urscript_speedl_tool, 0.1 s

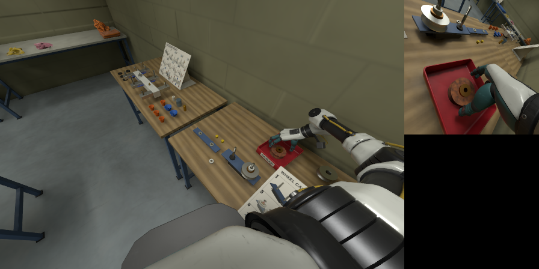R 433 632 437, 1 100 0, -94 1 35, 92, tips 15 -7 124, 24 100 125, 6 100 125, -10 40 66, -21 39 60. Base. Head -22 50. Camera 692, 0 77 64, 100 0 0

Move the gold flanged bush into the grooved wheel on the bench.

speedl(in_tool([0.000, 0.000, 0.000, 0.00, 0.00, 0.00]), a=5)
rq_move(10)
set_thumb([0.000, 0.000, 0.000])
set_index([0.000, 0.000, 0.000])
set_middle([0.000, 0.000, 0.000])
set_ring([0.000, 0.000, 0.000])
set_little([0.000, 0.000, 0.000])
set_base([0.000, 0.000, 0.00])
set_head([0.00, 0.00])
